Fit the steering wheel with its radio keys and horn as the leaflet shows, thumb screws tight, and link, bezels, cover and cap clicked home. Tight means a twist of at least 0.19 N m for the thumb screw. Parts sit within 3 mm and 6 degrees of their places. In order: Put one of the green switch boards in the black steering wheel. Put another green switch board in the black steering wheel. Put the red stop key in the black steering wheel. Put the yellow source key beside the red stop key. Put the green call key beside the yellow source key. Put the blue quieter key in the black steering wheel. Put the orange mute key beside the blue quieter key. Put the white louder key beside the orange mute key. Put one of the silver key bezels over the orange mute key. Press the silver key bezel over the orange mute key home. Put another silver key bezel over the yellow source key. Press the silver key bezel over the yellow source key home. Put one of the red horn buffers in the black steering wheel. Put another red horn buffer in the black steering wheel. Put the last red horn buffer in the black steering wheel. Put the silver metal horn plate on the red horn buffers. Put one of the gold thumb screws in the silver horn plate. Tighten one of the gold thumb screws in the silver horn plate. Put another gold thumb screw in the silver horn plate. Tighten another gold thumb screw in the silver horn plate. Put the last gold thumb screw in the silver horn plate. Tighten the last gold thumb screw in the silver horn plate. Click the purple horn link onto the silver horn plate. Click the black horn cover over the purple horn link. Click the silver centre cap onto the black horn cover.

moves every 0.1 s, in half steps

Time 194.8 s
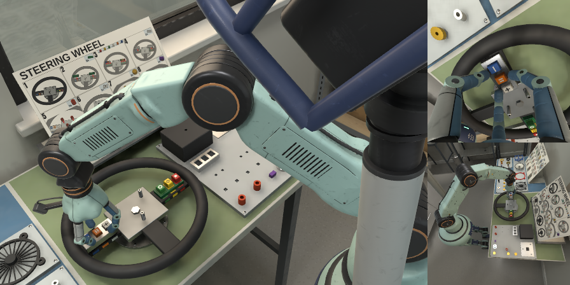C543 R422691379500600500527500596040t500473646i524514647m475515648e497587368

Rt500492500i507504500m491505499
Ri506503500m494504499
Rm498501499
Rt500495500i505503500m498501499
R503500500
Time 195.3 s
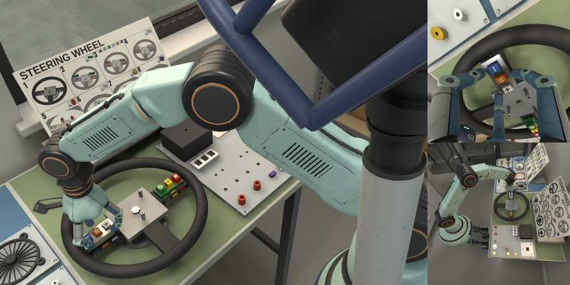C543 R422691379500600500527500596055t500464647i530518647m468518647e497587368

R507500502500502500500
R507502502m499501500
R504504502
R501508501
R501512501
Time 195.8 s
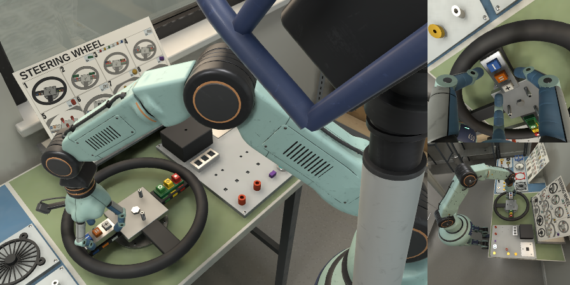C543 R423692380500600500528500596062t500461647i534520647m467519646e498586368

R500514500
R501514499
R501510499
R500508500
hold
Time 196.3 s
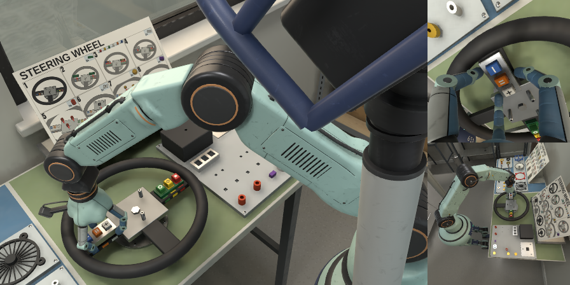C543 R423695380500600500528500596062t500461647i534520647m467519646e497588368

hold
hold
Rt500505500i496497500m504498500
hold
Ri496497500m504498500
Rt500503499i496498499m503498499
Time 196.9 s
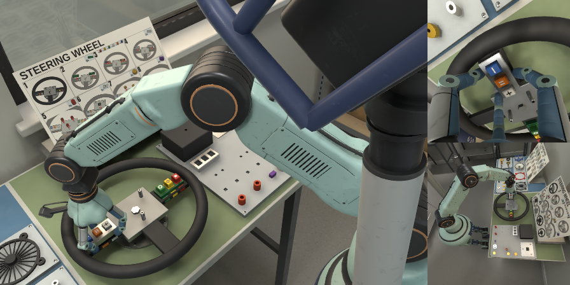C543 R423695380500600500528500596055t500465647i531518647m470518646e497588368

Rt500504499i494497498m505497499
hold
Rt500505499i494496498m505498499
hold
hold
Rm504499499
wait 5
R500496500
R499494501
R499494501
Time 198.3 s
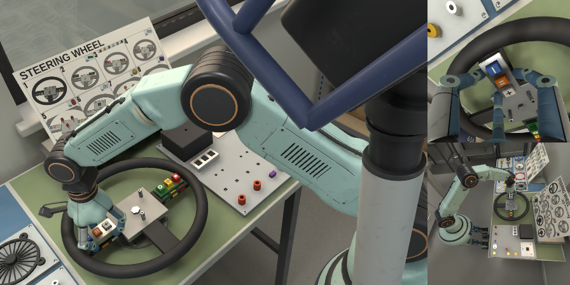C543 R423695380500600500528500596051t500466646i531518646m472515646e497588368

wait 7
Rt500503499i495497499m502500500
R500498500t500500499i498499499m499502500
Rt500496500i502501500m496504501
Rt500495500i503502500m495505501
Rt500495501m495505501
Rm497503500
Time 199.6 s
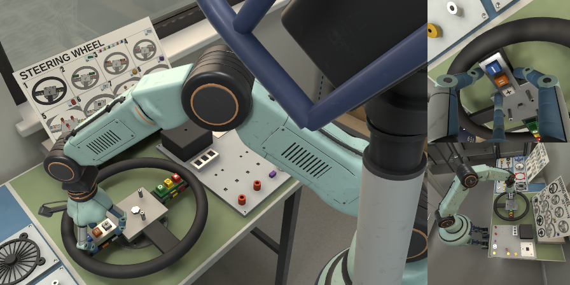C543 R423695380500600500528500596060t500461646i533519646m467519647e497587368

Rt500499500m499501500
hold
R500500500t500501500
R500496500
R500492500
R500480500
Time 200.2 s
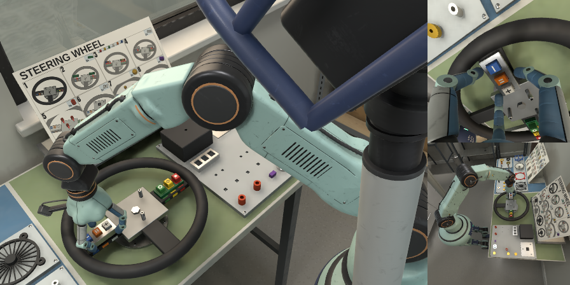C543 R423693380500600500528500596062t500461647i534519646m466520647e497587368

R501470501
R508466509
R518466519t500497500i503502500m497501500
R538476535
R556490552i502501500
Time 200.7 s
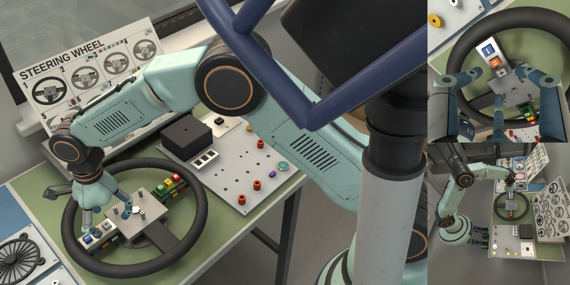C543 R429686385500600500528500596066t500459647i536521646m464521647e502581369

R564496560
R566498562500498500500
R564498560
R566498562
R566498562
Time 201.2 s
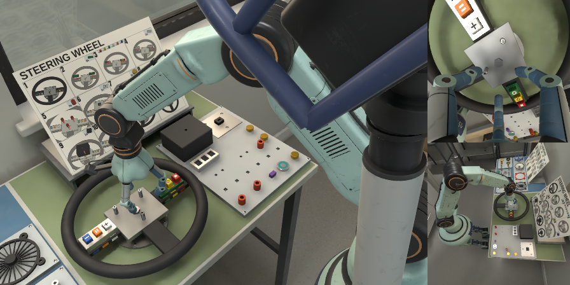C543 R447685402499600500527501596067t500458647i536521646m464521647e513574376

R566498562
R567496560
R566498559501498499500
R564498560
R564498560
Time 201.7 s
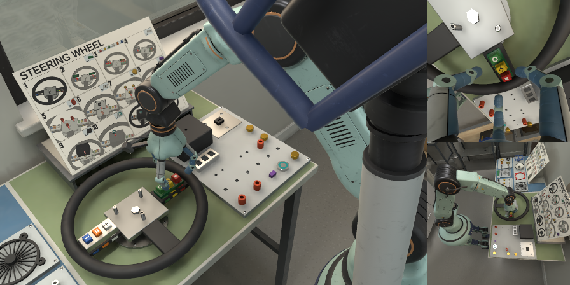C543 R465685418499600500526500597067t500458647i536521646m464521647e522569381

R564498560
R566498559
R566496562
R563500559
R559514554500498497500
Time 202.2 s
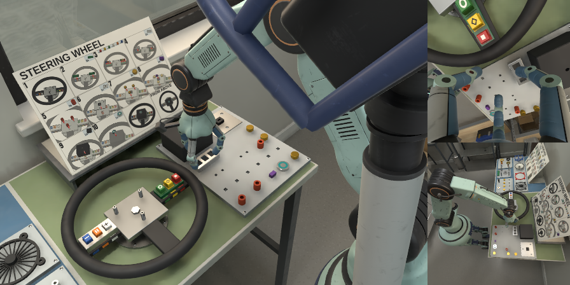C543 R482684435499600500526500597067t500458647i536521646m464521647e530567386

R551530546
R536544532
R522552521
R515550513
R510540507
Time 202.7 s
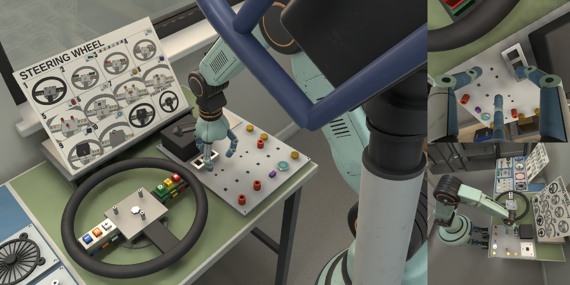C543 R490696442500600500525500597067t500458647i536521646m464521647e529572394

R505528506
R503518503
R501508501
hold
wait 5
R501502501
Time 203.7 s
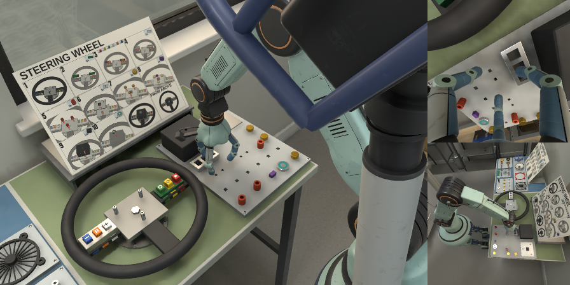C543 R490700442500600500525500597067t500458647i536521646m464521647e528574396

R500506503
R499510501
R500512500
R500510500
R500508500
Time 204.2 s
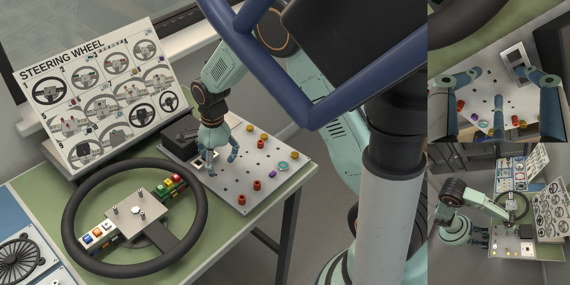C543 R490702442501600500525500597067t500458647i536521646m464521647e527575397

R500506500
R500504500
hold
hold
R501500499
R504500496
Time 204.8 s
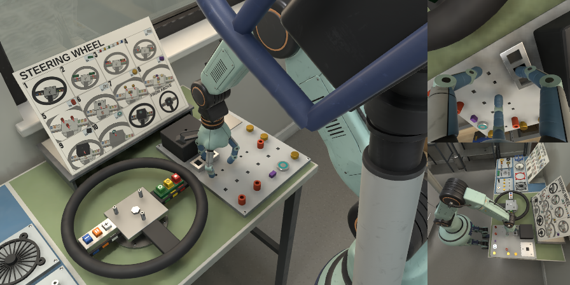C543 R490703442500600500525500597067t500458647i536521646m464521647e527576397

R507500493
R509498492
R510500490
R510500488
R510500488
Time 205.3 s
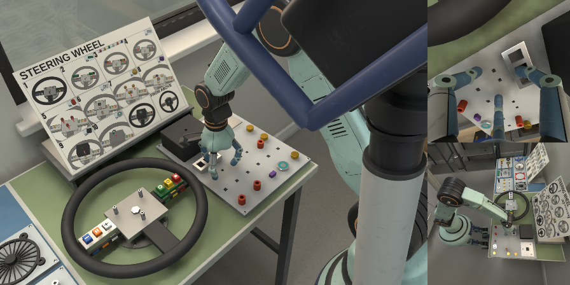C543 R493703440500600500525500597067t500458647i536521646m464521647e528574396

R512500489
R512500489
R509500492
R507500493
R506500495
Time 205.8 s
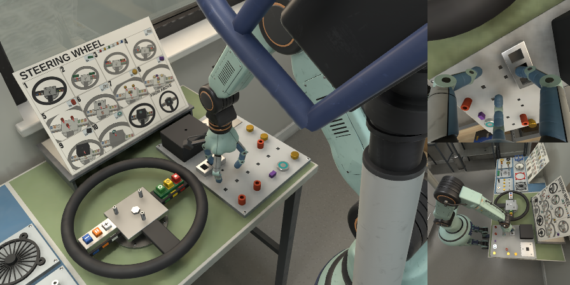C543 R495703437500600500525500597067t500458647i536521646m464521647e529572395

hold
hold
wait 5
R500498500
R500496500
R499492501
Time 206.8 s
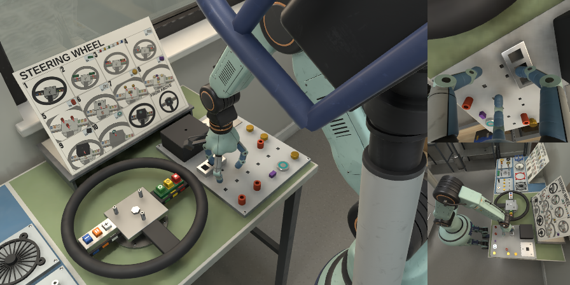C543 R496702437500600500525500597067t500458647i536521646m464521647e529572394

R497490503
R491492505
R487494509
R484498512500502500500
R483500514
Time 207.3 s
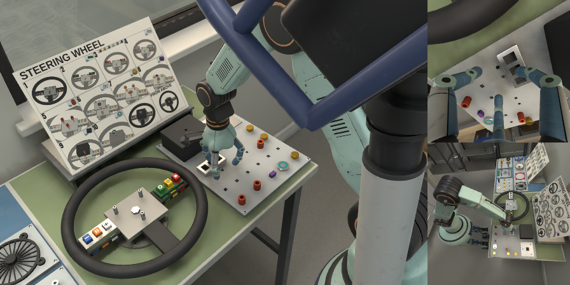C543 R494701438501600500525500597067t500458647i536521646m464521647e529572394

R483502514500502503500
R483502514
R484500515
R487502512500502500500
R491506508
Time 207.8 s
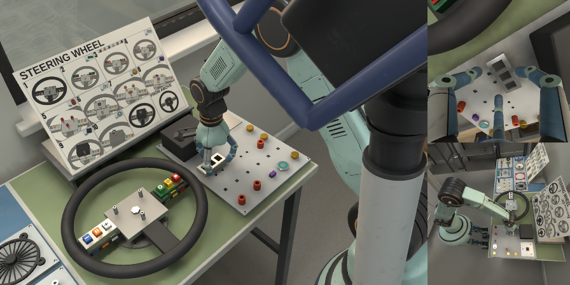C543 R489701442499600500527500596067t500458647i536521646m464521647e527575396

R497510503
R499508501
R500506500
hold
R500502500
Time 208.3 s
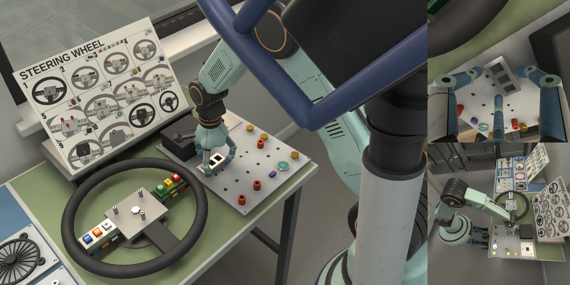C543 R488703443499600500527500596067t500458647i536521646m464521647e526576397

hold
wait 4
R499502499
R499504499
R500508500
R500508500
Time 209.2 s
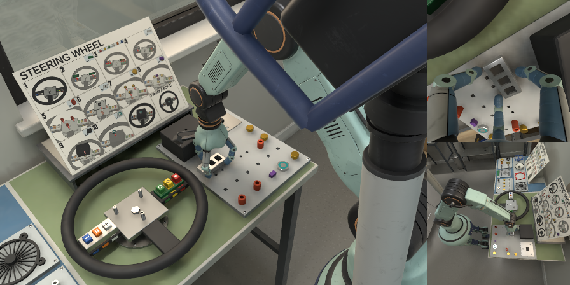C543 R488704443499600500527500596067t500458647i536521646m464521647e526577398

R500508500
R500506500
R500504500
R500504500
hold
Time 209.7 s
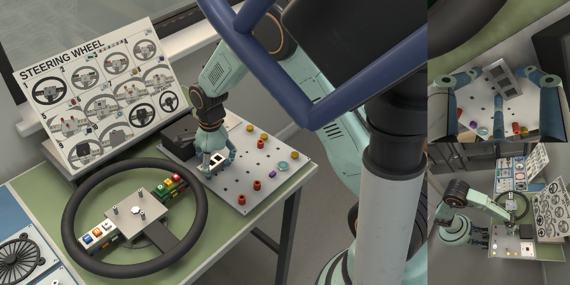C543 R488706443499600500527500596067t500458647i536521646m464521647e525577398

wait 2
Rt500505500i496498500m505498500
hold
Rt500505500i496498500m505498500
Rt500506500i496498500m504497500
Ri496498500m504497500
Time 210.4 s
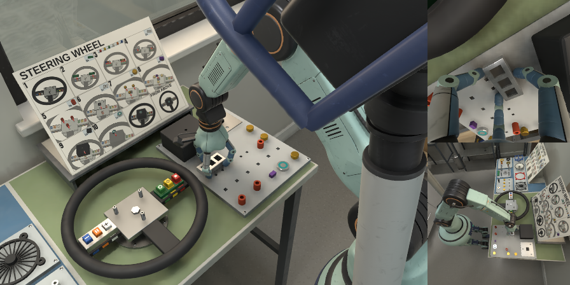C543 R488706443499600500527500596057t500464647i532519647m469519647e525578398

Ri499499500
Rt500502499i496497499m504498499
Rt500506498i491494497m508497497
Ri490494497
Rt500507498i489494497m508497498
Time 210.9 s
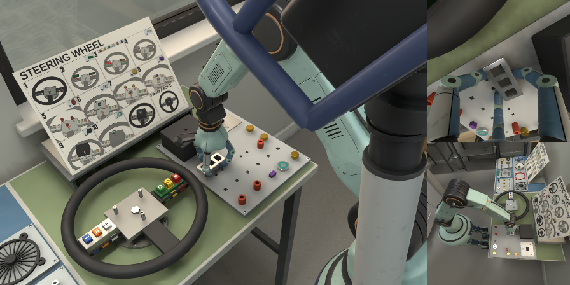C543 R488706443499600500527500596049t500469646i531518646m473514645e525578398

Rt500505499i489494497m506499499
Rm505500499
Ri491494497m505502499
Rt500502499i492495498m504499499
Rt500501500i493496499m503500500
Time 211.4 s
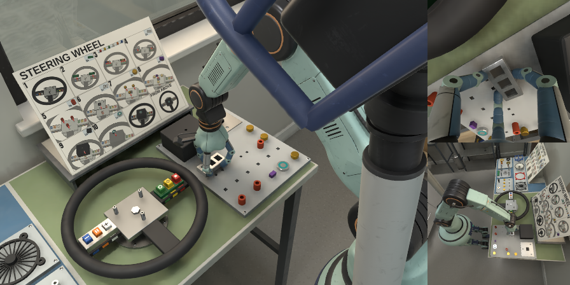C543 R488706443499600500527500596045t500471646i530518646m475513645e525578398

Ri494497499m502501500
Ri495497499
Rt500500499i496497499m501502500
Rt500499500i497498499m500502500
Ri498498499m499503500
Rt500501500i496498499m501502500
Rt500504499i492495498m505499499
R500498500i491495498m506498499
R500496500t500505499i490494498m507497499
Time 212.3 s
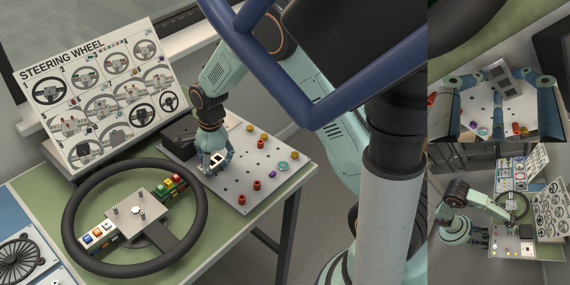C543 R488705443499600500527500596046t500471646i530517646m474513646e525577398

R500490500t500504499i491495498m506498499
R500484500t500502499i493496498m503500499
R500478500t500501500i495496499m501502500
R500472500t500499500i496497499m500504500
R497464500i497497499m500504500
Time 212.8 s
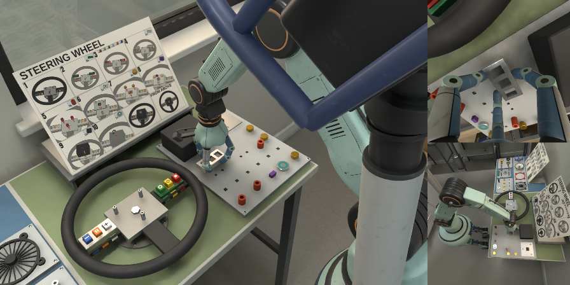C543 R488701443499600500527500596045t500471646i530518647m475512646e527575396

R496458496m499504500
R493452493t500499500i497498499
R490446490t500501500i496498499m501501500
R481450480t500503499i492496498m505498499
R470464468t500505499i490495497m507497498
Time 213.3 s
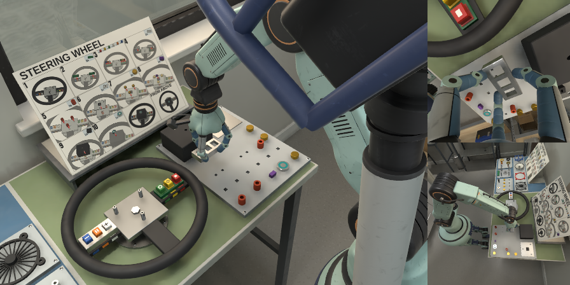C543 R486689441499600500527500596048t500470646i531517647m473514646e530569390

R458478457t500505499
R447490449t500504499i492495498m506499499
R444498443499498499500t500502500i494496499m503502500
R444502443t500501500i496496499m501503501
R447500449t500499500i496496499m500504500
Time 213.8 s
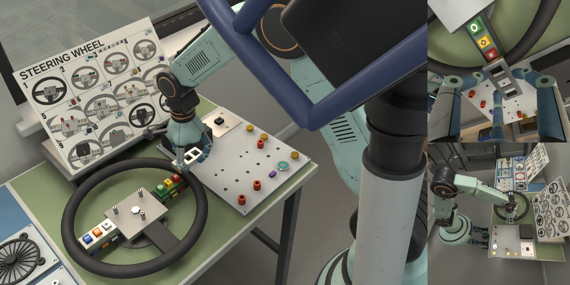C543 R472685426500600500527500596045t500471646i530518647m475513646e526569384

R452500454i497497499m500503500
R459502459m500503500
R464504465i497499499m500502500
R473510474i496499499m500501500
R485518484t500501500i495498499m502500500
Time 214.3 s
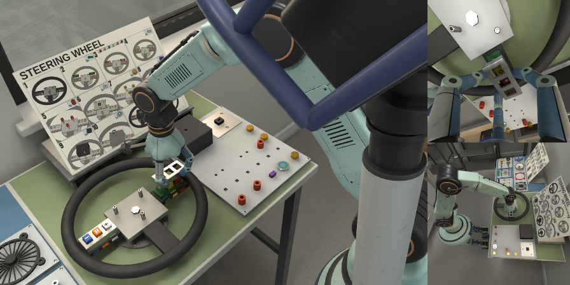C543 R461686416500600500526500596048t500470646i531518647m473514646e521570381

R492524491t500502499i494496498m504499499
R496524496
R499516499t500502500
R499510499
Rt500503499i493496498m505499499
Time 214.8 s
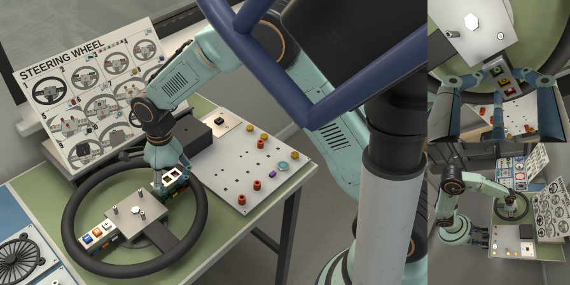C543 R460691415500600499527500596047t500470646i530517647m474514646e518572382

R500502500t500503499m504499499
Rt500501500i495497499m502500500
Ri496498499m501501500
Rt500500501i497498499m501502500
Rm500502500
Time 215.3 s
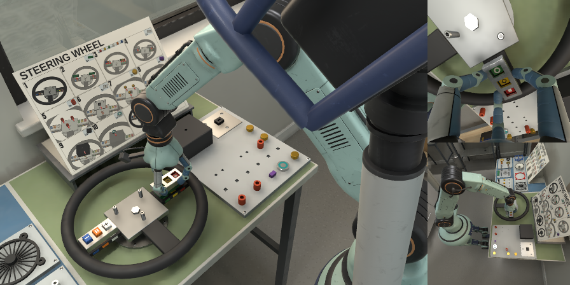C543 R460691415500600499527501596047t500470647i531517647m474513646e518572382

hold
Rt500500499m500502500
Ri498498500
Ri498499500
hold
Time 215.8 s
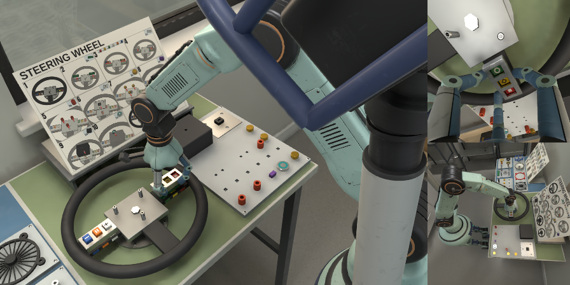C543 R460691415500600499526500596048t500470646i531517647m473514646e518572382

R500500500499500499500t500502499i494497498m504499499
R500502500497502494500t500503499i492495498m505498499
R500502500499502493500t500504499m506498499
R499502499i492495498
R500502500
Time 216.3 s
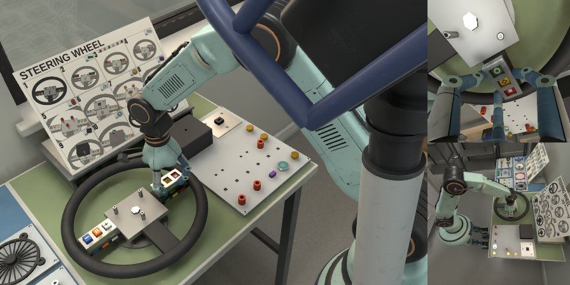C543 R460691415503600499527500596046t500471646i531517647m474513646e517574383

R501504501t500502500i494496499m503501499
R499504501t500501500i495497499m502501500
R500504500t500500501i496498499m501502500
R500504500i496498499m500502500
R500504500i497498499
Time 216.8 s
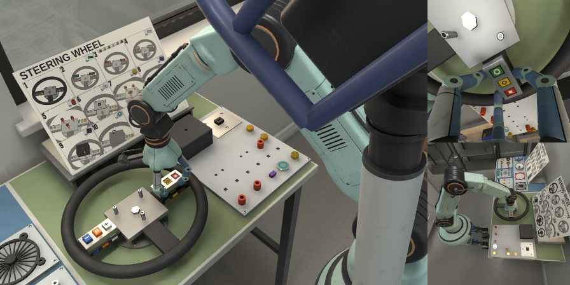C543 R460692415503600499527500596047t500470647i531517647m474514646e516574383

Rt500500499m500502500
Rt500499499m500502500
hold
Rm500502500
Rt500502500i495497499m503500500
R500502500t500506499i490494498m507497498
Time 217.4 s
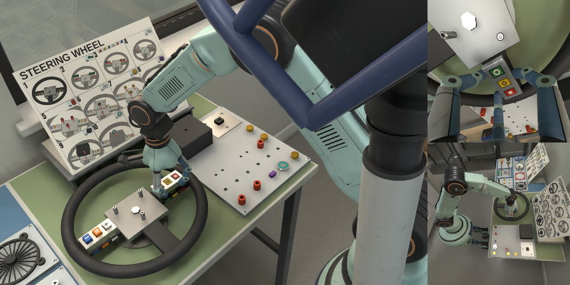C543 R460693415503600499527500596048t500470646i531517647m473514646e516574383

Ri490494497m508497497
R499502499i491495498m506498498
R499502499t500502499i493496498m502501499
R500504500t500499500i494497499m501502501
R500504500i495497499m500503501
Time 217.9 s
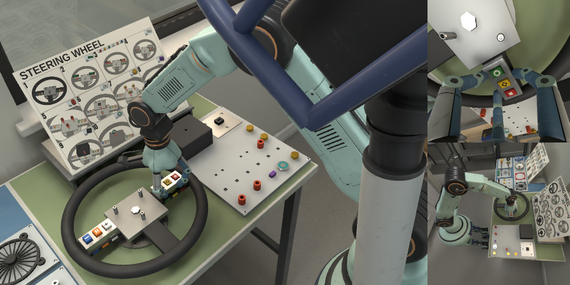C543 R460693415503600499527500596044t500472646i530517647m475512645e516575383

R500504500i496498499
Rt500499500i497498499m500503500
R500502500
Rm500502500
Ri497498499m500502500
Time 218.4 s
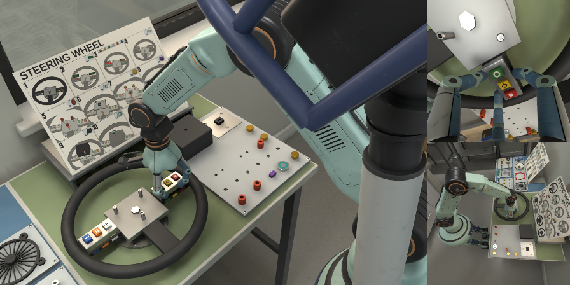C543 R460694415503600499527500596047t500470646i530518647m474514646e516575383

hold
hold
Ri496498499m501501500
Rt500501500i495497499m502500500
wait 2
R500502500i496497499
Ri497498499m501501500
R500502500t500499500m500501500
